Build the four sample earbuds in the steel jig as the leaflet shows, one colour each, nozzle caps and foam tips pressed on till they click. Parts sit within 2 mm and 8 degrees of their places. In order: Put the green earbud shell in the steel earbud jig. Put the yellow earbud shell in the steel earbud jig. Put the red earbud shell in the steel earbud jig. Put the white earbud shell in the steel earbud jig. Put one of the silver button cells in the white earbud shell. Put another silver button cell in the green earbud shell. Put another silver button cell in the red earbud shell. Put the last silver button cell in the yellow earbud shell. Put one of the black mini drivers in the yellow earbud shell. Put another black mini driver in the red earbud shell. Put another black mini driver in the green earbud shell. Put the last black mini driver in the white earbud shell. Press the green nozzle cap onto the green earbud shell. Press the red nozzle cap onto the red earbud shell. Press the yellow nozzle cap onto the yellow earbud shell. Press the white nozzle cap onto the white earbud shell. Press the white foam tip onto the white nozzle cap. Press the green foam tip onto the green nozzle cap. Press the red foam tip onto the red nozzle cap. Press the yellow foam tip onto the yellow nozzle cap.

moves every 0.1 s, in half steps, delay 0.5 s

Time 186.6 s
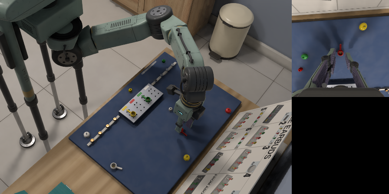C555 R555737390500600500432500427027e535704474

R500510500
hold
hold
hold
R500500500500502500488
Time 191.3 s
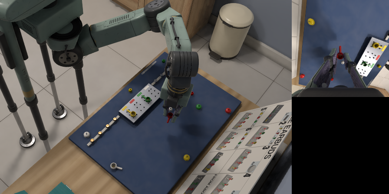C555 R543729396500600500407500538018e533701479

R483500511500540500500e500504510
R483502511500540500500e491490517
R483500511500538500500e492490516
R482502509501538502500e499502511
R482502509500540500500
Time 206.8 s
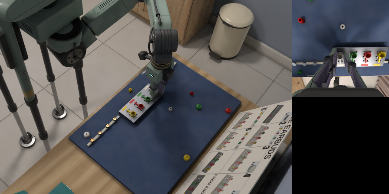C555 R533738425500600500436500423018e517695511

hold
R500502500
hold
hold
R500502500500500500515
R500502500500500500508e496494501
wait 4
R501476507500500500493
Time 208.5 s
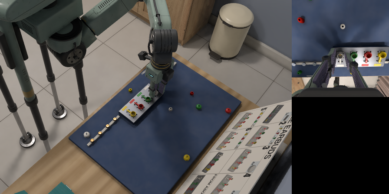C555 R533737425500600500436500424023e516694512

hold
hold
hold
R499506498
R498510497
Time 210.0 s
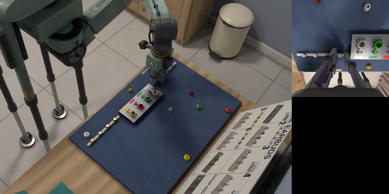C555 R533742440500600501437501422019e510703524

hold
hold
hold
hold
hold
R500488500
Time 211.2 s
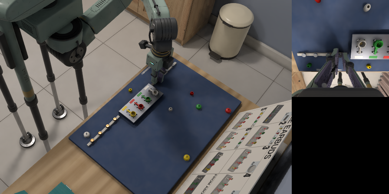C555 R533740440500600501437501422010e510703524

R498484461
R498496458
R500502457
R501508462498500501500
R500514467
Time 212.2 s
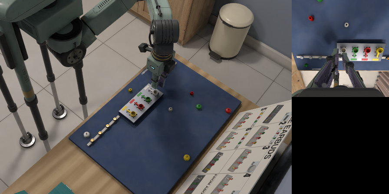C555 R533732427500600500438500422010e515695513

hold
hold
R500502500
R500504500
R498506501
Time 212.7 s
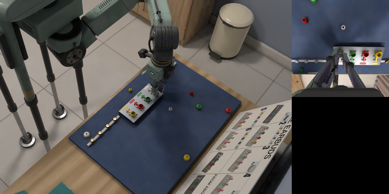C555 R533735424500600500438500422010e517694511

R498508501
R501508502
R501506502
R500504500
hold
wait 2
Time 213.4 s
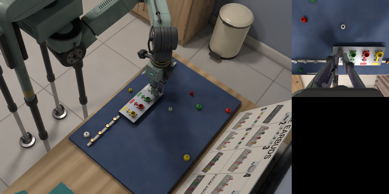C555 R532736425500600500438500422010e517695511

R500500500500500500509
hold
hold
hold
hold
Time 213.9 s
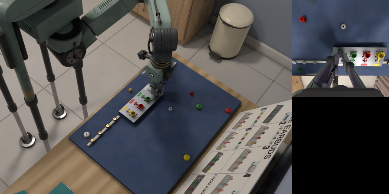C555 R533737425500600500438500422010e517696512

hold
R501490502
R501478502
R502470506
R504472515
R506478528
R509486538
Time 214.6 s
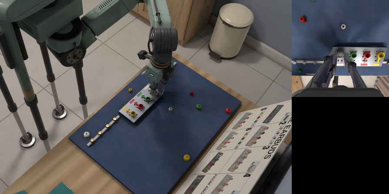C555 R533737425500600500438500422019e517696512

R514494550e479508534
R516500556
R516506556
R516514553
R514520547
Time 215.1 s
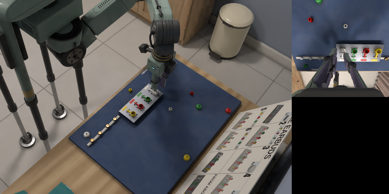C555 R533731428500600500438500422019e515694513

R512524541
R508528527e488516520
R507528515502500499500
R502518506
hold
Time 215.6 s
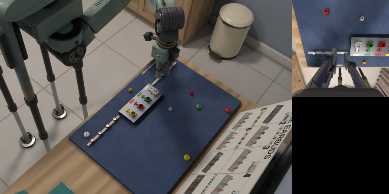C555 R537731441500600499438499422019e510699523

hold
hold
R499504498
R498510497
R498514497
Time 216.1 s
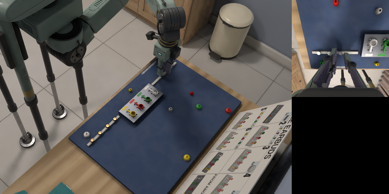C555 R539737448500600500438500422019e507704528

R499514498
R499514498
R500512500
R500508500
R500502500
hold
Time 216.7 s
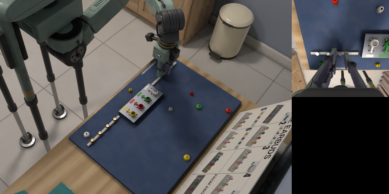C555 R539739447500600500438500422019e508705528

hold
R500500500500500500490
hold
hold
hold
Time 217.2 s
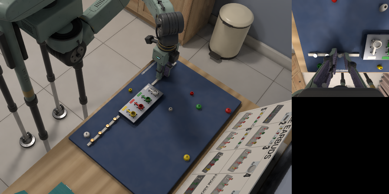C555 R539742447500600500438500422019e508706528

R500500500500500500497
hold
hold
hold
hold
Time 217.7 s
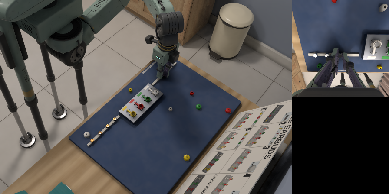C555 R539741447500600500438500422010e508706528

hold
R500500500500500500506
hold
hold
hold
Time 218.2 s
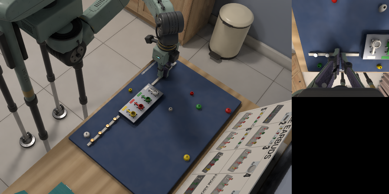C555 R539741447500600500438500422003e508706528

hold
hold
R500500500
R500498500500500500511
hold
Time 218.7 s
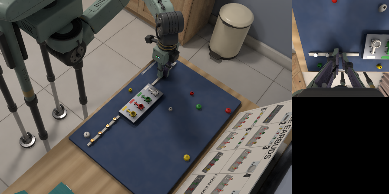C555 R539741447500600500438500422006e508706528

R500496500
hold
hold
hold
hold
hold
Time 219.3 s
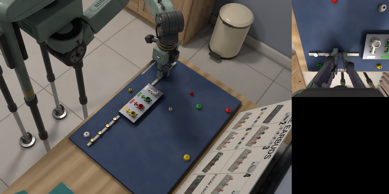C555 R539741447500600500438500422014e508706528

R500502500
R500506500
R500508500
R502508499
hold
R500502500
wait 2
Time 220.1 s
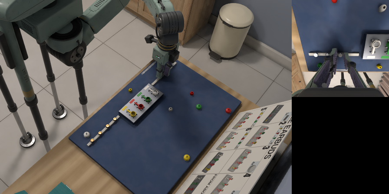C555 R539741447500600500438500422017e508706528

hold
R500500500500500500492
hold
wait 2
R500500500500500500497
hold
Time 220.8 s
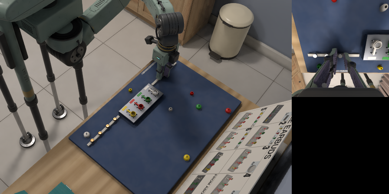C555 R539742447500600500438500422017e508706528

hold
R500486500
R499470498
R497460492
R492462483
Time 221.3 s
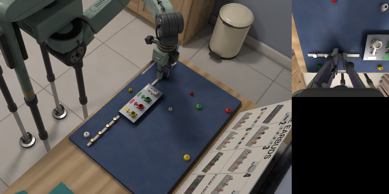C555 R539742447500600500438500422010e508706528

R487466467e510468474
R482474451e516466465
R477484437e521468456
R473492432e526472452
R472498428e526474449
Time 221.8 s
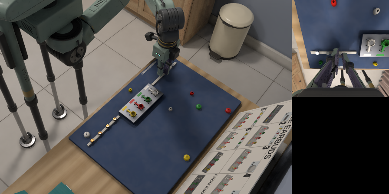C555 R538736446501600500438500422009e508704527

R470502429498500501500e524476449
R472508435e522482453
R478512446e519486460
R484518459e517498469
R489518473e521514478
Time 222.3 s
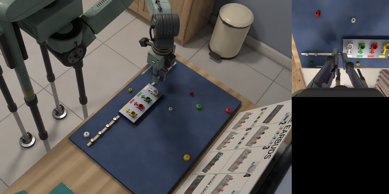C555 R533731432500600500438501422009e513696517

R495512486e517518489
hold
hold
R500500500
hold
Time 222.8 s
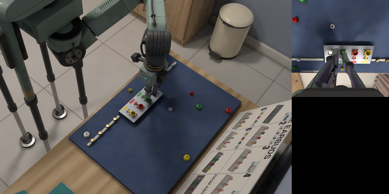C555 R527734418500600500438500422009e518692506

R500502500
R498504501
R498506501
R497508500
R497506500
R497506500
hold
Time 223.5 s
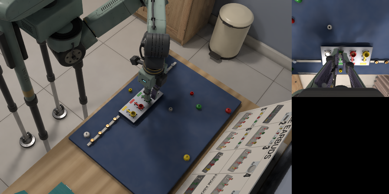C555 R527735417500600500438500422009e521694505

hold
hold
R503500500
hold
hold
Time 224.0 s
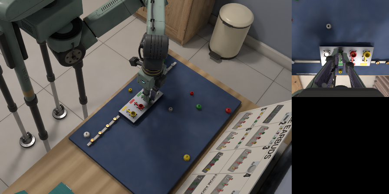C555 R526737417500600500438500422009e521695505

hold
hold
R500500500500500500508
hold
hold
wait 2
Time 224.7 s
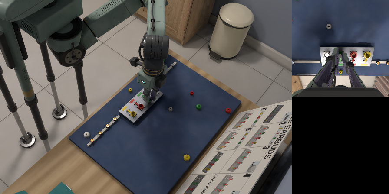C555 R526737417500600500438500422009e521695505

hold
R500490500
R501480502
R505474509
R510474520
R517478535
R524484547e481508535
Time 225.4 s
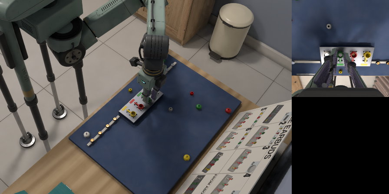C555 R526737417500600500438500422018e521695505

R532492561e478514543
R536496569501502502500e478520547
R538502575e478526550
R537508577e475530550
R538512575e468520547
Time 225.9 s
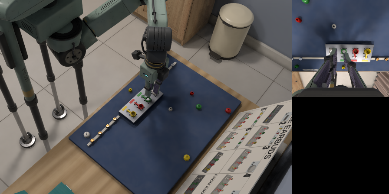C555 R528731421500600500438500422018e519694507

R535516571e457500546
R531520562e461498538
R525524552
R519528534
R512528521
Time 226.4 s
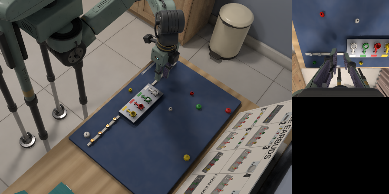C555 R537731438499600500437499422018e513700520

R505518509
hold
hold
hold
hold
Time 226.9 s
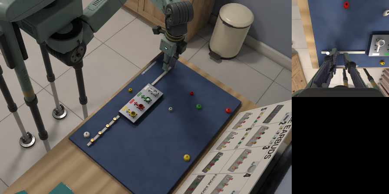C555 R544736453499600500437499422018e506704529

R497504500
R497506500
R498510501502500499500
R498510501
R498510501
R498508501
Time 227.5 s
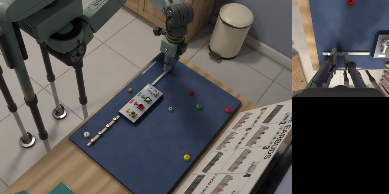C555 R545738454499600500437500422018e505705530

R500508500
R500506500
hold
hold
hold
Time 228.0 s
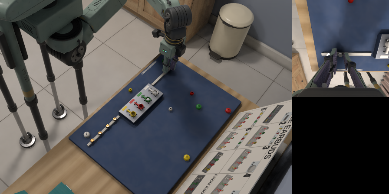C555 R545741455500600501437501422018e505706531

R500500500500500500491
hold
hold
hold
hold
hold
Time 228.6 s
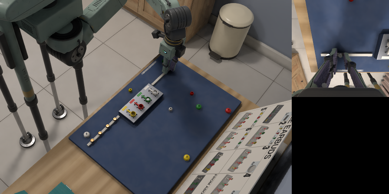C555 R544742455500600501437500422017e505707531

R499488498
R499476498e496482495
R497466492
R493466488
R485470474
R479474460499500498500
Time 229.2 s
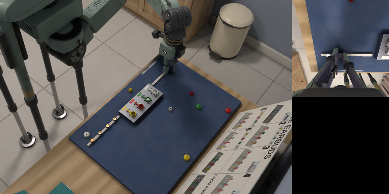C555 R544742455500600501437500422010e505707531

R471482444e515472471
R466486433e519468462
R461490424e528474455
R457494419498500501500e541490448
R456498420e545500444
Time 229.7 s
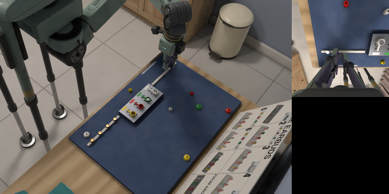C555 R543734452500600501437500422010e506702528

R456502420
R458504424
R460506429
R465508436
R470512445e523496454
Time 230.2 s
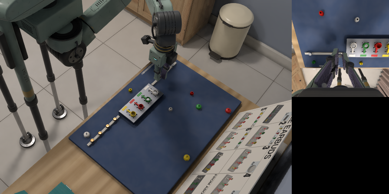C555 R534731434501600500437501422010e512696518

R478514459e526512465
R486514475e522520476
R494510489e513516490
hold
hold
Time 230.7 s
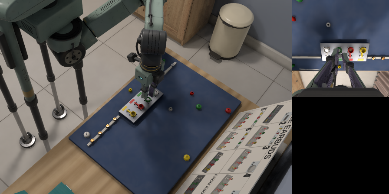C555 R523732415500600501437501422010e520692503

hold
hold
R500502500
R500506500
R500508500
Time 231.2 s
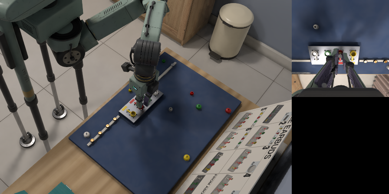C555 R520735409500600500437500422010e525695497

R500508500
R500508500
R500508500
hold
hold
R500500500
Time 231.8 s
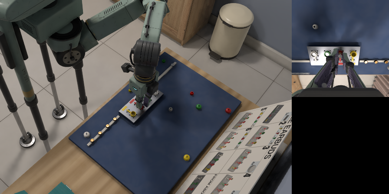C555 R520736409500600500437500422010e525695497

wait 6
R500500500500498500508
hold
hold
hold
hold
hold
R501492502
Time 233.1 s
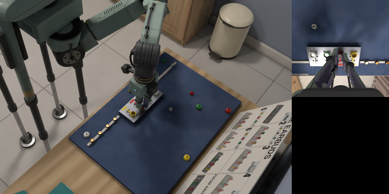C555 R520737409500600500437500422010e525696497

R501484502
R504478505
R506478511
R512480521
R519484531
R526490540
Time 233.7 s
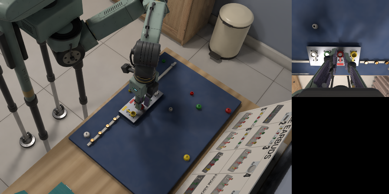C555 R520736409500600500438500422018e525695497

R532492551e485514542
R537494560e481516550
R538496565e481522550
R541498572e473518556
R542502574e457500559
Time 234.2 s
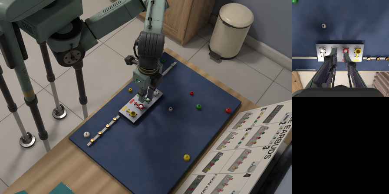C555 R523731414500600500438500422018e523695500

R545504577e456500557
R543506575e465510550
R545508574e458502548
R540512571e458496540
R538512565e469506535
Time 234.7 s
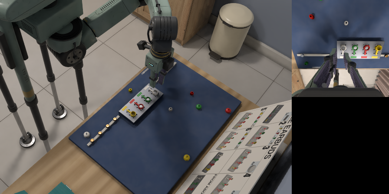C555 R533730431500600499438499422018e519700513

R535514559e479516529
R531520549e476506524
R525522542e470492521
R516520528502502499500e478492514
R509520518e489502511
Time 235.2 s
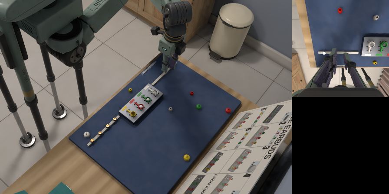C555 R544732450500600500438500422018e508701526

R505516509
hold
hold
hold
R499500498
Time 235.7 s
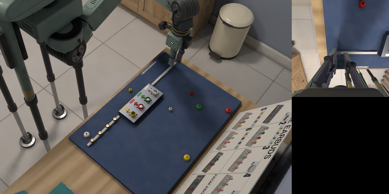C555 R550737460500600500437500422018e501702532

R499504498
R498508497
R496510498
R496510498
R499510498
R500510500
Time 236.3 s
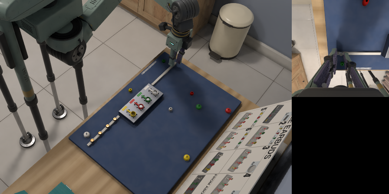C555 R550738461500600500437500422018e501702533

R500508500
R500506500
hold
hold
hold
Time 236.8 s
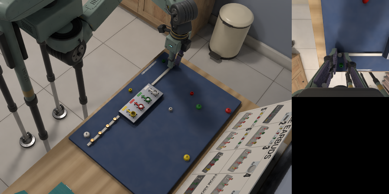C555 R550741461500600500437500422018e501704533

R500500500500500500491
hold
hold
hold
hold
hold
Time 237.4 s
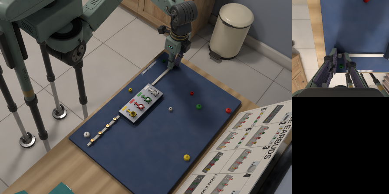C555 R550742461500600500437500422018e501704533

R500490500
R500480500
R498472497
R494472492
R488474484e500480490
R483476475e502478486
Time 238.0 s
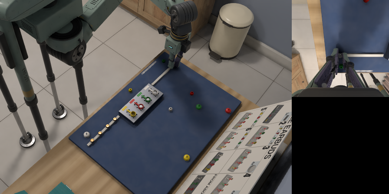C555 R550742461500600500437500422010e501704533

R477480464e506478482
R472482454e510478480
R466486443e520486474
R461490437e531496468
R458494429e540500464
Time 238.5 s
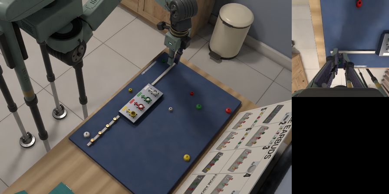C555 R548735458500600500437500422010e501701532

R457494425e540496457
R455496423498498501500e539494452
R451498421e544498446
R451498421e540492444
R454502424e530482444
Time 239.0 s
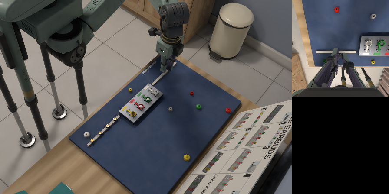C555 R540731445500600500437501422010e506697525

R455504426
R456504428e532492437
R460506435e536508436
R462508438e529506439
R469510448e516494452
